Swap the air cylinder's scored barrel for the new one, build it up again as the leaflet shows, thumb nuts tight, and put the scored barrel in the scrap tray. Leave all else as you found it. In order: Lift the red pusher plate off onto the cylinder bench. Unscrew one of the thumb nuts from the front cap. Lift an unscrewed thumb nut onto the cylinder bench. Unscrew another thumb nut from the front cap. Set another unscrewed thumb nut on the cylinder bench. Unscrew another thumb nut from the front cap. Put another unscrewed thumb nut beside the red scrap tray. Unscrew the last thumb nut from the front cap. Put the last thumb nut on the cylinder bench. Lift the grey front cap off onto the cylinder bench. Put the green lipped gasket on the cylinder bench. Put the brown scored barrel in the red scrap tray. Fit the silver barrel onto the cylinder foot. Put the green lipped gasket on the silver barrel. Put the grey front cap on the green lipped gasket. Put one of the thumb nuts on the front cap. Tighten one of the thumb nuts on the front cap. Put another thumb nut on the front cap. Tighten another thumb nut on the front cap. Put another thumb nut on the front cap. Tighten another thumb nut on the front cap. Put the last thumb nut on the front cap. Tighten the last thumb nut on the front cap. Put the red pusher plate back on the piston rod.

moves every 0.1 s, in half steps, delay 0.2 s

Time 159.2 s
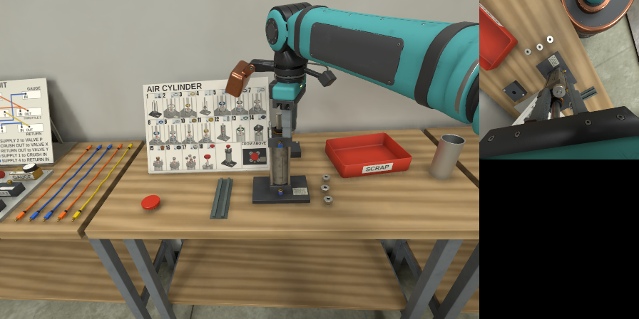C534 R524582397500600499457499410029

R500494496500602500500
R500496496500604500500
R498498496501604498500
R498498496501606498500
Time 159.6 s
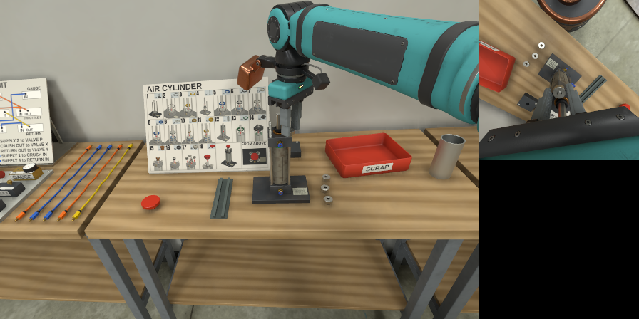C534 R524582397500600499421499439029

R497498498501606498500
R497496498500606500500
R497496498500592500496
R499498497500528500500
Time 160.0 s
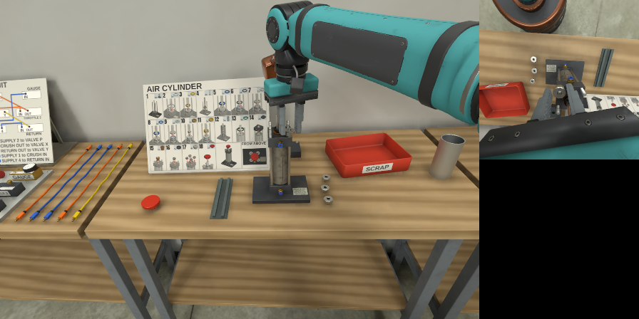C534 R523582397500600500400500494029

R502498497500454500493
R504498498500394500500
R505498499500368500500
R504498500502360501500
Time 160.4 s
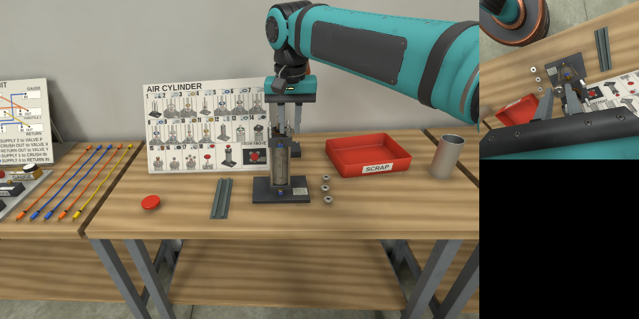C534 R523582396500600500400500505023

R504498500502358501494
R503498502502356501500
R503498502500354500500
R502498504500352500500
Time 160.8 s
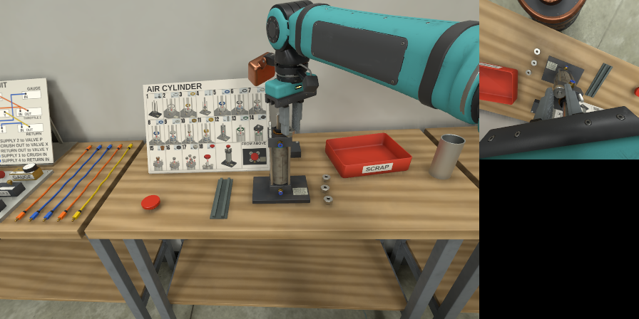C534 R524582397500600500425500434022

R501498503500354500490
R502498501500418500500
R501498498499508502510
R500498496499588502506
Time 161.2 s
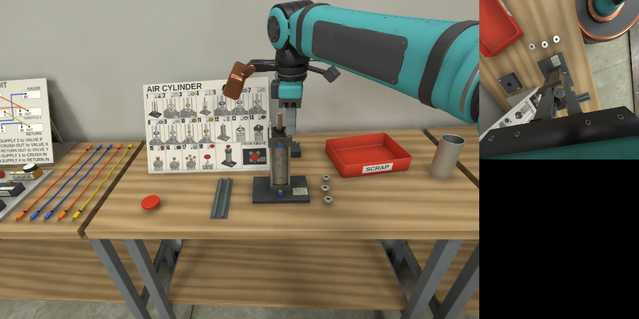C534 R524582397500600500497500400022

R499498495500630500500
R499498495500644500500
R497498493500644500500
R497498493500644500500
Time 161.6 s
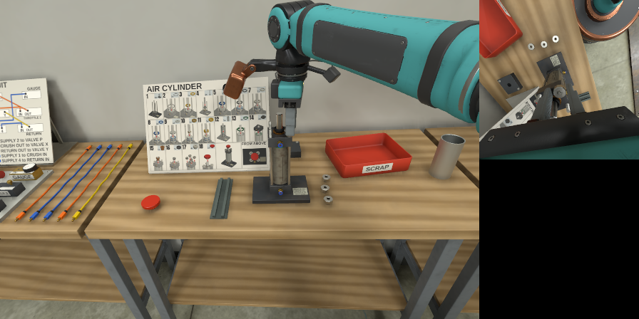C534 R524582397500600500457500410028

R497498493500642500500
R498498496501642498500
R497498498501642498500
R497498498501602498497
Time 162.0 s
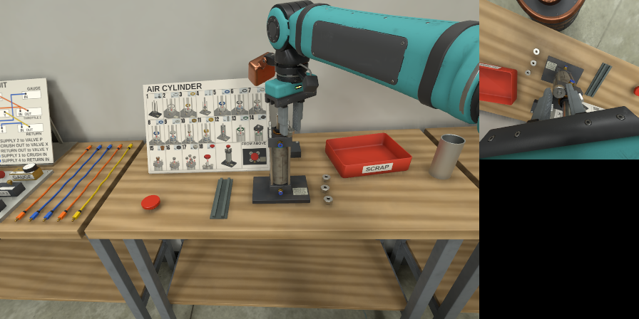C534 R524582396499600500405499468028

R499498497500520500500
R504498498500438500492
R505498499500384500500
R505498499500364500500
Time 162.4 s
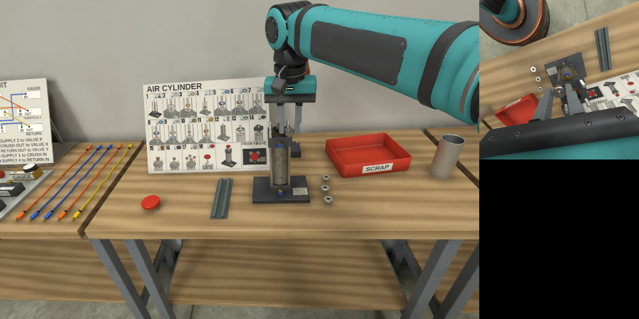C534 R523582396500600500401500513024

R504498500500358500500
R504498500500358500494
R503498502500356500500
R503498502499354502500
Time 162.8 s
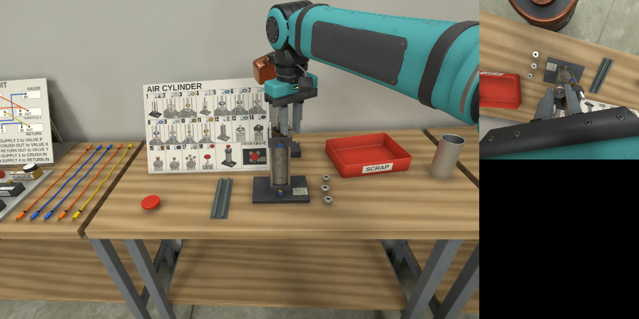C534 R524582397500600500418500443022

R502498504499352502500
R501498503499372502490
R500498500500452500500
R500498496500542500510
